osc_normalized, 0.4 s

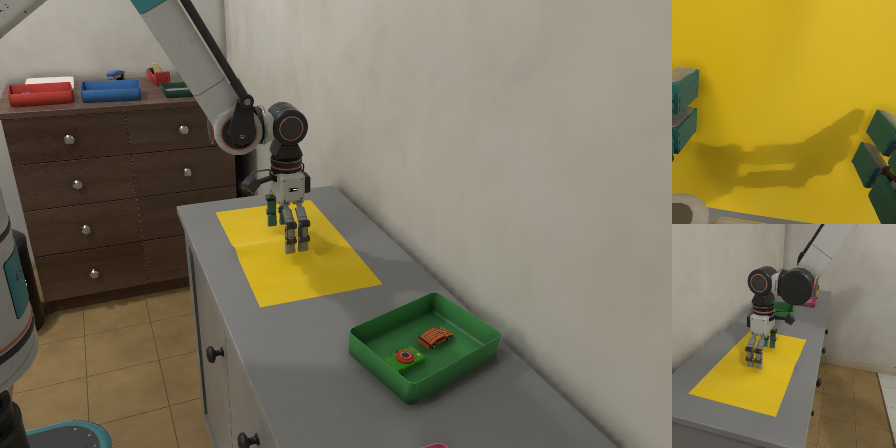R 657 -31 19, 0 0 -100, 3 100 0, 120. Camera 314 -1028 580, 37 81 -45, 92 -40 4

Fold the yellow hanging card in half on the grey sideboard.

[0.018, 0.002, -0.068, 0.000, 0.000, 0.000, -0.99]
